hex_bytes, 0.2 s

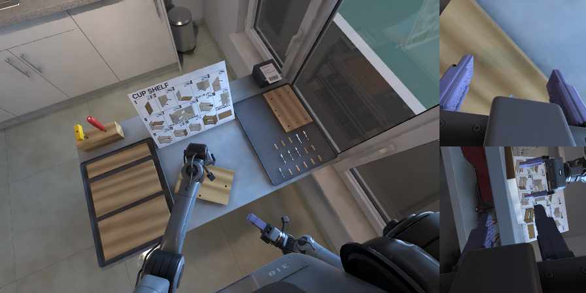R 139 895 -24, -81 0 59, 0 -100 0, 51. L -81 857 200, 0 100 0, 92 0 40, 94. Base. Camera 901, 0 94 33, 100 0 0

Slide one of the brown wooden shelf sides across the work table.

8068017FB80080080073F7627E580A800800800000800800800
